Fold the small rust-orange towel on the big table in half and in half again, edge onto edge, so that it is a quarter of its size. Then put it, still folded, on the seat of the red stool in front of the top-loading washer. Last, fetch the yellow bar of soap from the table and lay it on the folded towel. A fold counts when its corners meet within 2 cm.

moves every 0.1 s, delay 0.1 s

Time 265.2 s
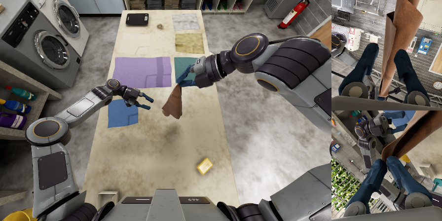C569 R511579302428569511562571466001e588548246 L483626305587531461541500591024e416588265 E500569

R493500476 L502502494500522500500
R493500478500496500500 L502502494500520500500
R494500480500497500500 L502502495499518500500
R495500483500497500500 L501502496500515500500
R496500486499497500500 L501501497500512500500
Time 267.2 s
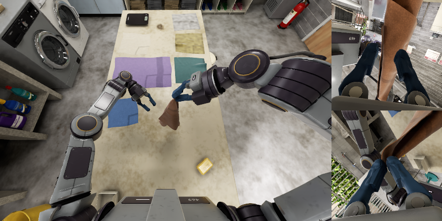C569 R507579291427569506564570470001e591548243 L483627302568531433570500571024e434595270 E500569

hold
hold
hold
hold
hold
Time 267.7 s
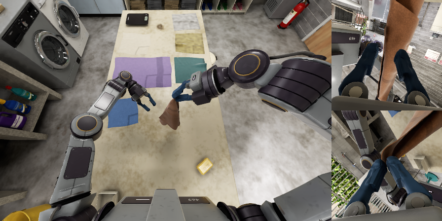C569 R507579291427569506564570470001e591548243 L483627302568531433570500571024e434595270 E500569

hold
hold
hold
hold
hold
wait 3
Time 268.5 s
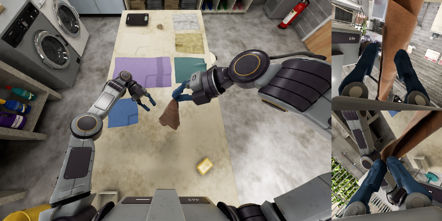C569 R507579291427569506564570470001e591548243 L483627302568531433570500571024e434595270 E500569

hold
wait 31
L503502497500500500494
L505503492
L508505488
L508505486
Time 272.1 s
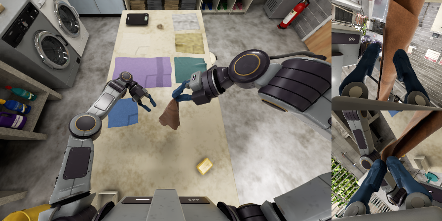C569 R507579291427569506564571470001e591548243 L485628300568531433570500571018e432594270 E500569

L509505486
L509505486499500499500
L509505485
L509505485
L509505486
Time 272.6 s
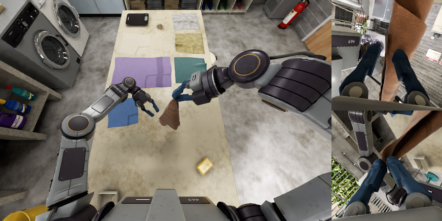C569 R507579291427569506564571470001e591548243 L489630294568530433570500571018e428592269 E500569

L510505487
L510505488
L510505489
L509504491
L507503493
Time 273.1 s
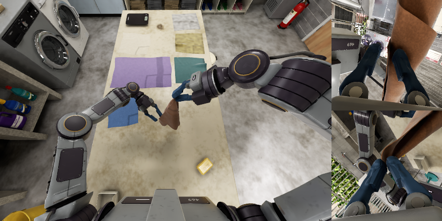C569 R507579291427569506564570470001e591548243 L493632289568530433570500571018e427590269 E500569

L505502495
hold
hold
hold
hold
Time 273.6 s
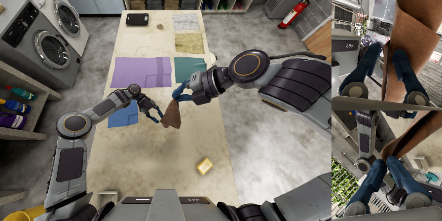C569 R507579291427569506564570470001e591548243 L494633288568530433570500571018e427590269 E500569

hold
hold
hold
hold
hold
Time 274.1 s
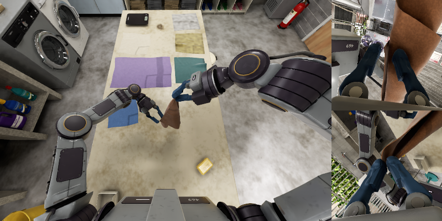C569 R507579291427569506564570470001e591548243 L494633288568530433570500571018e427590269 E500569

hold
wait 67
R501501501499506499500 L498499502500499500506
R502501502498512497500 L496498505500498501500
R503501503497519495500 L493497507501496501500
R504500504496522494500 L492496509501495501500
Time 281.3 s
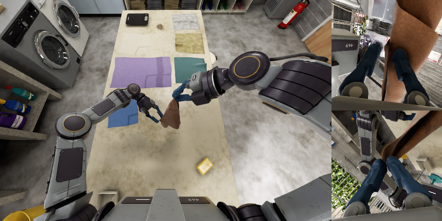C569 R508579291430571512562568462001e591547242 L493632289569530434569500572023e426590269 E500569

R504501504496523494500e494490495 L492496509501495501500
R504501504495523493500e491490496 L492497509501495501500
R505501504495524493500 L492497509501495501500
R505500504495524493500 L491497509501495501500
R505500504496524494500 L492496509501495502500
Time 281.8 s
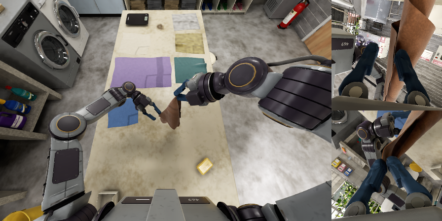C569 R510579293444578528551560438001e588542240 L489631293573532440563500577024e423588268 E500569

R505500504496524494500 L492496509501495502500
R505501504496524493500 L492496509501495501500
R505501503496524493500 L491496509501495501500
R505501503496524493500 L492496510501495501500
R505501503496524494500 L492497510501495501500
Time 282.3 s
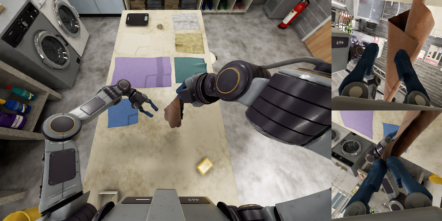C569 R512580295465585540530551419001e580536238 L486629297577535446557500582024e421586267 E500569

R505501503495523494500 L492497510501495501500
R505500503495523494500 L491497509501495501500
R505500503495524493500 L491496509501495502500
R505500503495524494500 L492497508501495502500
R504501503493523496500 L492497507501495502500
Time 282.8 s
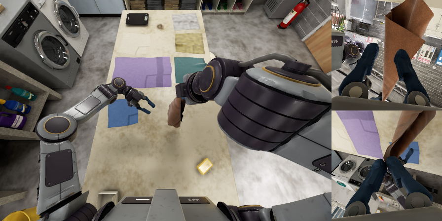C569 R514580296485589542508544410001e568532237 L483628300579537452552500585024e419585266 E500569

R503501503491522500500 L493498506501494502500
R502501504489521502500 L493499504501494502500
R502502505488521504500 L494500503501495502500
R502502505488521505500 L494500503501495501500
R502501505488521505500 L494500503501495502500
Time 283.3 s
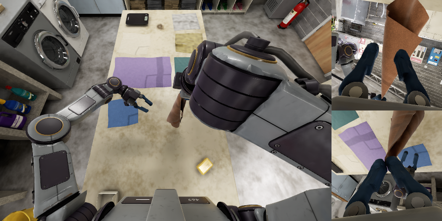C569 R515580298494595530475528407001e559532239 L480627302582539459545500590024e416583264 E500569

R502501505488520505500e479502504 L494500502501495502500
R501501505488520504500e477502503 L494500502501495502500
R502501505488520504500e476503504 L493500502500495502500
R501501505488521504500e476505505 L494500503500496502500
R502501505488521504500e477507506 L494500503500496502500
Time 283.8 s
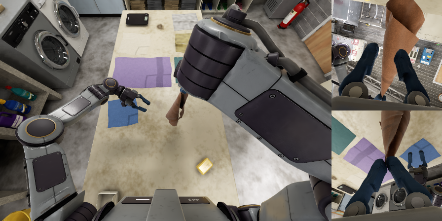C569 R516581300494599516451511414001e550533241 L477628303584542464539501592024e413580263 E500569

R501501505488521504500e477509507 L494500503501495502500
R502501505488521504500 L494500502501495502500
R501501505488521503500 L494499502501495501500
R501501505488520503500 L494500502501495502500
R501501505489520503500 L494500503501495502500
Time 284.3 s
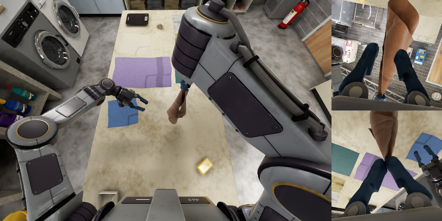C569 R517581302491600499425493434000e540538244 L475628304585545471532501595024e411578261 E500569

R501501505489521503500 L494500503501495502500
R501500505489520503500 L494500503501496502500
R500500504492515502500e502505506 L496500501500497501500
Re513495500
Re520488494 L499500500
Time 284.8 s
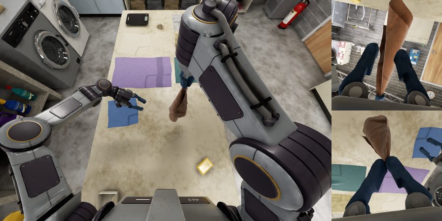C569 R517581303487599490413484453000e538541248 L473627305585546476527501596024e409576260 E500569

Re521487493
Re520488493
Re518490493
R500499500500500501500e516493495 L500500500500500500503
R500499501497506501500e512499501 L498500501500499501503
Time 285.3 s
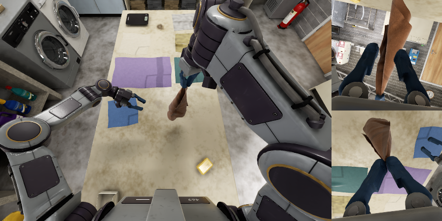C569 R517581303488599490413484454000e545537245 L473627305585546476527501596024e409576260 E500569

R500500503493512502500 L496500502501497501500
R501501505490518502500 L495500502501496502500
R501501506489520503500 L494500502501495502500
R501501506488521502500 L494500502501495502500
R501500505488521502500 L494500502500495502500e492497494
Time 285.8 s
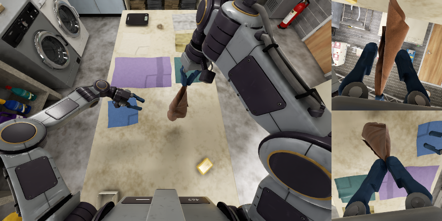C569 R517581305481596479405477480000e547541250 L471627306585549482521500598027e408574258 E500569

R500500505489521502500 L494500502500496501500
R500500504490521503500 L495499502500496501500
R500501502491521505500 L497500501501496501500
R500500501492521506500
R500500500493520506500 L500500500500497501500
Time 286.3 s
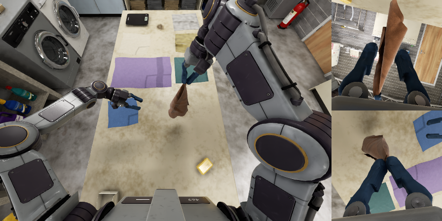C569 R517582306468591474405470512000e548545254 L469628306586550486516500599027e405573256 E500569

R499500500494520506500
R499500500494520506500 L500500500500497501500
R500499499493520506500 L500500500
R500499499493520505500 L500500500500498501500
R500499500493520505500 L500500501500498500500
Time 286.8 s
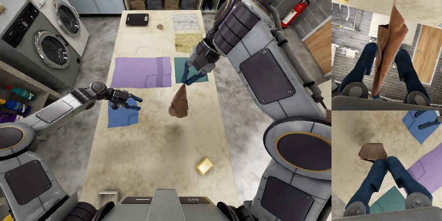C569 R517581306455586477414466538000e555544255 L469628306585551489513500599027e404572255 E500569

R500500500492520504500 L500500501500497500500
R500500500492520504500 L500500500500497500500
R500500500491520504500
R501500500491520504500e514506503 L500500500500498501500
R501499500491520504500 L500500500500498501500
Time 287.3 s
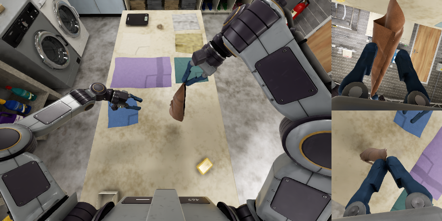C569 R517581306444581482431467565000e561546255 L469628306586551492509500600027e404572255 E500569

R500500500491520504500 L500500500500497501500
R500500500491519503500
R501500500490519503500e521509503 L500500500500497500500
R501500500490519503500
R501500500490520503500e526510501 L500500500500498501500
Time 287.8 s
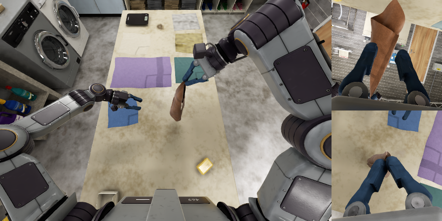C569 R517581306436576488454475585000e569549257 L469627306586552495506500600027e403571254 E500569

R501500500489520503500 L500500500500498501500
R501499500489519503500e525510498 L500500500500497501500
R501499500489519503500
R501499500489519502500 L500500500500498500500
R501500500489518502500 L500500500500498500500
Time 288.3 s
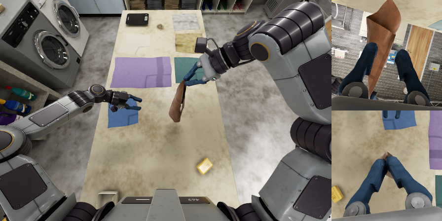C569 R517581306431572495480488597000e578553256 L469627306585552498502500600027e402570253 E500569

R500500500490516502500e514507498 L500500500500498500500
R500500500491513502500 L500500500500498501500
R500500500493510501500
R501499500496507501500
hold
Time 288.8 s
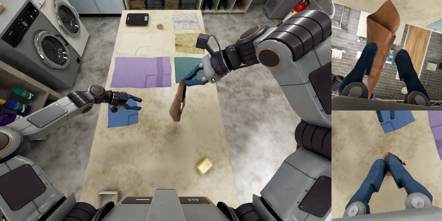C569 R517581306429571499498500600000e582556256 L469627306585553500500500600027e402570252 E500569

hold
R500500500
hold
hold
hold
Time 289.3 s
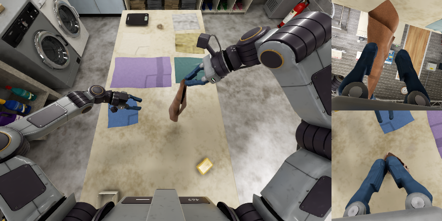C569 R518581306429571500500500600000e583556256 L469627306585553500500500600027e402570252 E500569

hold
hold
hold
hold
hold
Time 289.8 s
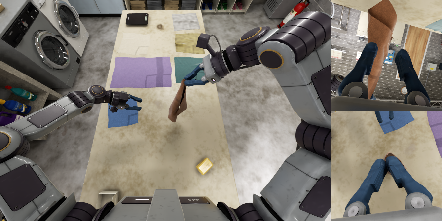C569 R517581306429571500500500600000e583556256 L469627306585553500500500600027e402570252 E500569

hold
hold
hold
hold
hold
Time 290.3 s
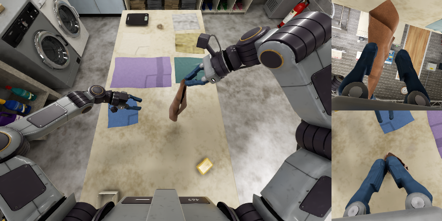C569 R517581306429571500500500600000e583556256 L469627306585553500500500600027e402570252 E500569

hold
hold
hold
hold
hold
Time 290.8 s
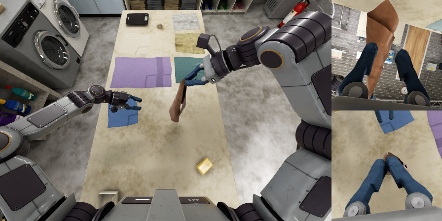C569 R517581306429571500500500600000e583556256 L469627306585553500500500600027e402570252 E500569

hold
R500500501 L500500499500499500500
R498500504500503500500 L502500497500495499500
R495500507500507500500 L504500493501490498500
R492500512500512500500 L506500489501485497500
R491500515500515500500 L508500486501481497500
R490500517500516500500 L509500485501478497500
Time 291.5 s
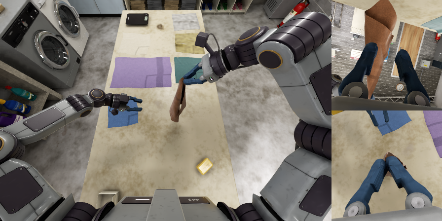C569 R516581309429571506508500600000e582557257 L471627304585551510489500599027e398569248 E500569

R490500518500517500500 L510500484501476496500
R489500518500518500500 L510500484501476496500
R488500518500519500500 L510500485502476496500
R484499518500519500500 L514500491503476495500
R481499517501520501500 L519501498504476495500
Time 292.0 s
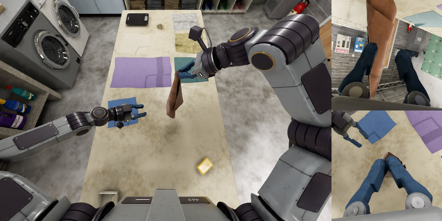C569 R511581316433571522532500595000e579558259 L475628298580546539456499590027e392571241 E500569

R477499516501520501500 L523501506504477494500
R475500515501520500500 L526501511505478494500
R474500513500519500500 L527501513505479494500
R475500512500518500500 L526501513505480495500
R478500511501516500500 L523501511504483495500
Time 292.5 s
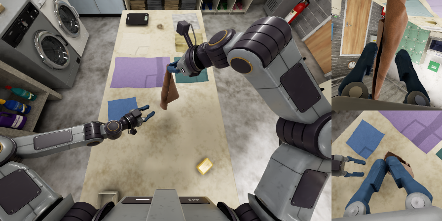C569 R502581323441571539556501583000e571557261 L484628301566537565430499572027e400574252 E500569

R481500509501514500500 L520501510504485496500
R485499507501511500500 L516501508503489497500
R488499505500508500500 L512501506503491497500
R493499503500505500500 L507500504
L504500502501497499500
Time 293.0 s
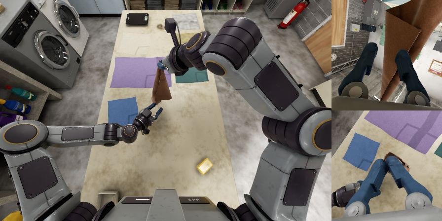C569 R495581326449571549569500572000e563555262 L492629304554531578418500557027e408579260 E500569

hold
hold
L500500500
hold
hold
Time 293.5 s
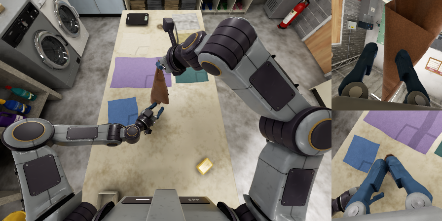C569 R494581326449571549570500571000e563555262 L492628305554531579417500556027e409579260 E500569

hold
hold
hold
hold
hold
